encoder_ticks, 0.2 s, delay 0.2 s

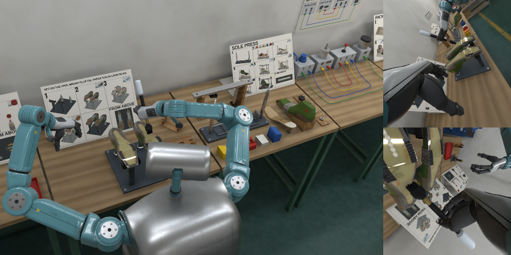R joints 119 37 -74 114 64 -68 -25, 578 -75 297, 86 -18 -48, 12 98 -16, 9, tips 15 33 124, 21 58 125, 4 57 126. L joints 118 53 -65 85 -66 94 157, 515 259 292, 0 0 -100, -42 91 0, 85, tips 15 3 125, 21 -97 125, 4 -97 125. Torso joints 204. Base. Camera -572 400 1433, 60 -38 -70, -45 -89 9
3399,2466,1201,3346,2779,1278,1766,9,15,33,124,21,58,125,4,57,126,3392,2652,1306,3011,1302,3118,3837,85,15,3,125,21,-97,125,4,-97,125,204,0,0,2048

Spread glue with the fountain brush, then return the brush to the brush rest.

3387,2470,1197,3358,2763,1282,1775,0,15,49,119,21,48,121,4,50,123,3392,2653,1306,3011,1302,3118,3837,85,15,3,125,21,-97,125,4,-98,125,204,0,0,2048
